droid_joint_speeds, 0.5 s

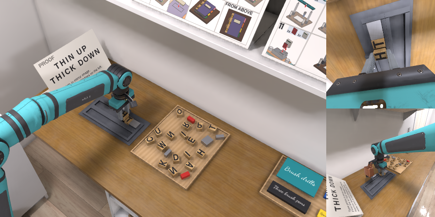R joints 7 8 98 0 74 -93, 727 -84 45, 0 -1 -100, -100 7 0, 33. Base. Camera 13 -717 1137, 57 34 -75, 52 -85 1

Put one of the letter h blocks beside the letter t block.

[0.00, 0.00, 0.02, 0.00, -0.02, 0.00, 0.74, 0.000, 0.000, 0.000]
